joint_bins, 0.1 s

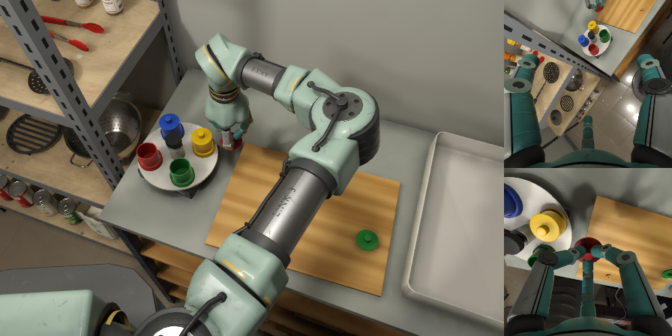R joints 96 43 -107 91 -113 92 -34, 537 -266 983, 0 0 -100, -60 -80 0, 10, tips 0 -13 146, 12 7 146, -11 6 146. L joints 89 49 -37 141 -118 113 -89, 373 134 1263, 46 -50 -73, -80 -60 -8, 142, tips 0 82 147, 71 -41 147, -71 -41 147. Torso joints 434. Base. Camera -30 -308 1784, 52 0 -86, -5 -100 -3

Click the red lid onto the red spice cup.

128 118 131 127 130 129 130 0 128 128 128 128 128 128 128 128 128 128 128 128 128 128 128 128 255 128 128 128 128 128 128 128 128 128 128 128 128 128
